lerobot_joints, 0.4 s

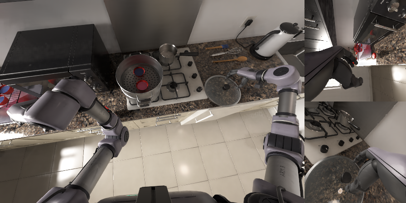R joints 29 53 57 -107 73 128, 548 -544 117, 0 1 -100, 92 39 0, 74, tips 15 2 124, 25 91 126, 5 92 125, -15 92 121, -37 91 108. L joints 33 -10 134 -82 -111 -37, 300 384 331, -38 55 -74, -72 -68 -13, 42, tips 16 -18 124, 23 -75 125, 5 -76 125, -11 -40 66, -27 -37 60. Torso joints 528. Base. Camera 216 -3 699, 36 -2 -93, -6 -100 0
{"right_j1.pos": 29.0, "right_j2.pos": 52.7, "right_j3.pos": 56.9, "right_j4.pos": -106.6, "right_j5.pos": 72.8, "right_j6.pos": 128.2, "right_grip.pos": 77, "right_thumb_x.pos": 14.8, "right_thumb_y.pos": 2.3, "right_thumb_z.pos": 124.5, "right_index_x.pos": 24.5, "right_index_y.pos": 91.1, "right_index_z.pos": 125.6, "right_middle_x.pos": 5.0, "right_middle_y.pos": 91.9, "right_middle_z.pos": 125.0, "right_ring_x.pos": -14.8, "right_ring_y.pos": 91.7, "right_ring_z.pos": 121.5, "right_little_x.pos": -37.3, "right_little_y.pos": 91.0, "right_little_z.pos": 108.3, "left_j1.pos": 33.3, "left_j2.pos": -9.9, "left_j3.pos": 134.2, "left_j4.pos": -82.0, "left_j5.pos": -111.5, "left_j6.pos": -37.2, "left_grip.pos": 44, "left_thumb_x.pos": 15.5, "left_thumb_y.pos": -18.0, "left_thumb_z.pos": 123.9, "left_index_x.pos": 23.0, "left_index_y.pos": -75.1, "left_index_z.pos": 125.3, "left_middle_x.pos": 5.0, "left_middle_y.pos": -75.6, "left_middle_z.pos": 125.2, "left_ring_x.pos": -11.3, "left_ring_y.pos": -40.4, "left_ring_z.pos": 66.0, "left_little_x.pos": -27.0, "left_little_y.pos": -37.4, "left_little_z.pos": 59.6, "t1.pos": 527.8, "forward.pos": 0.0, "left.pos": 0.0, "turn_left.pos": 0.0}

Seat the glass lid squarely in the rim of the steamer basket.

{"right_j1.pos": 30.0, "right_j2.pos": 52.6, "right_j3.pos": 55.0, "right_j4.pos": -106.8, "right_j5.pos": 73.2, "right_j6.pos": 125.8, "right_grip.pos": 77, "right_thumb_x.pos": 14.9, "right_thumb_y.pos": 2.1, "right_thumb_z.pos": 124.5, "right_index_x.pos": 24.8, "right_index_y.pos": 90.9, "right_index_z.pos": 125.6, "right_middle_x.pos": 5.0, "right_middle_y.pos": 90.9, "right_middle_z.pos": 125.0, "right_ring_x.pos": -15.1, "right_ring_y.pos": 91.3, "right_ring_z.pos": 121.5, "right_little_x.pos": -36.9, "right_little_y.pos": 90.6, "right_little_z.pos": 108.6, "left_j1.pos": 33.3, "left_j2.pos": -9.9, "left_j3.pos": 134.2, "left_j4.pos": -82.0, "left_j5.pos": -111.4, "left_j6.pos": -37.2, "left_grip.pos": 45, "left_thumb_x.pos": 15.0, "left_thumb_y.pos": -17.5, "left_thumb_z.pos": 123.9, "left_index_x.pos": 23.1, "left_index_y.pos": -74.5, "left_index_z.pos": 125.3, "left_middle_x.pos": 5.0, "left_middle_y.pos": -75.5, "left_middle_z.pos": 125.3, "left_ring_x.pos": -11.5, "left_ring_y.pos": -40.3, "left_ring_z.pos": 66.1, "left_little_x.pos": -27.2, "left_little_y.pos": -38.0, "left_little_z.pos": 59.1, "t1.pos": 527.8, "forward.pos": -0.1, "left.pos": 0.0, "turn_left.pos": 0.0}
